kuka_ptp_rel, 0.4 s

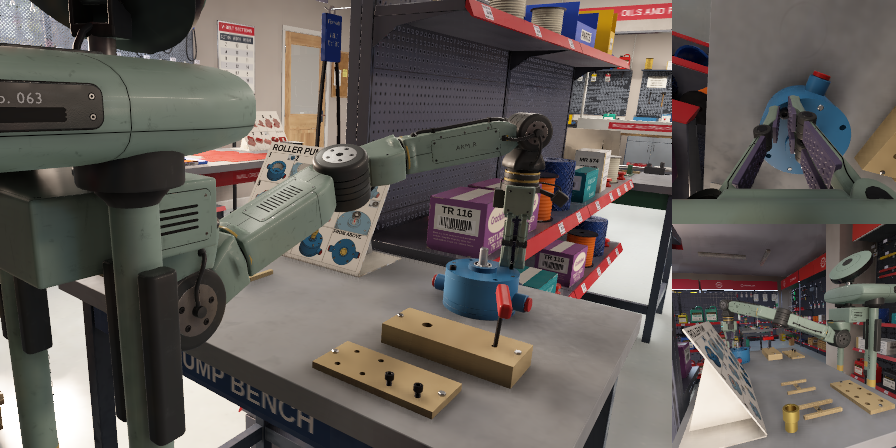R joints -1 112 96 44 -110 -101 -151, 840 -245 101, 1 0 -100, -95 -30 -1, 9. Torso joints 591. Base. Camera -161 -561 399, 78 58 -24, 61 -79 3

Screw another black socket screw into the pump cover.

PTP_REL {A1 -0.31, A2 -0.68, A3 -1.41, A4 0.48, A5 1.36, A6 -0.15, A7 27.76}
GRIP(0.0)
SET_torso({t1 1.7})
